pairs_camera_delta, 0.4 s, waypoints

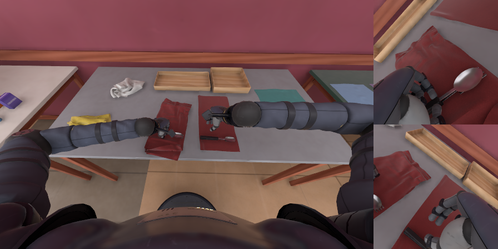R 108 3 554, -14 59 79, -11 -81 58, 23, tips 15 28 124, 24 66 126, 6 66 125, -10 40 66, -21 39 59. L -114 46 677, 0 59 81, -29 77 -56, 3, tips 18 -33 106, 18 -58 108, 7 -44 65, -10 -42 58, -22 -41 52. Base. Head 0 54. Camera 584, 0 -58 -81

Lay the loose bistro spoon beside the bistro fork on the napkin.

R: position x=-1 y=+0 z=+0 rotation rx=+0.0 ry=-0.2 rz=-0.4 grip=-1 thumb thumb_x=+0 thumb_y=-1 thumb_z=+0 index index_x=+0 index_y=+0 index_z=+0 middle middle_x=+0 middle_y=+0 middle_z=+0 ring ring_x=+0 ring_y=+0 ring_z=+0 little little_x=+0 little_y=+0 little_z=+0 | L: position x=+0 y=-1 z=+1 grip=+4 thumb thumb_x=+0 thumb_y=+3 thumb_z=+0 index index_x=+0 index_y=-3 index_z=+0 middle middle_x=+0 middle_y=+0 middle_z=+0 ring ring_x=+1 ring_y=+0 ring_z=+1 little little_x=+1 little_y=+0 little_z=+0 | base forward=+0 left=+0 turn_left=+0.0
